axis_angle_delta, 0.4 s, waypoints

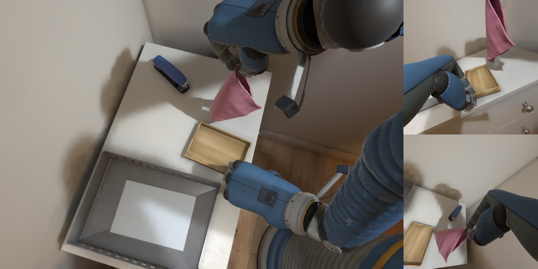R 717 189 297, 6 -16 -99, 93 36 -1, 0, tips 26 63 197, 31 88 198, 11 72 102, -18 69 91. L 538 252 31, 32 -4 -95, -72 -67 -21, 0, tips 27 -62 198, 30 -88 200, 11 -72 102, -19 -69 90. Camera 469 417 817, 27 -15 -95, -49 -87 0

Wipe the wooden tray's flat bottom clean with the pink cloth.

right position: 0.9 -1.1 0.0; rotation: -0.06 -0.03 -1.00 8.0; thumb: 0.2 0.9 -0.3; index: 0.1 -0.7 -0.2; middle: 0.0 0.0 0.0; ring: 0.0 0.0 0.0
left position: 0.0 0.0 0.0; rotation: -0.32 0.93 0.16 0.2; thumb: 0.1 -0.6 -0.2; index: 0.2 0.9 -0.2; middle: 0.0 0.0 0.0; ring: 0.0 0.0 0.0
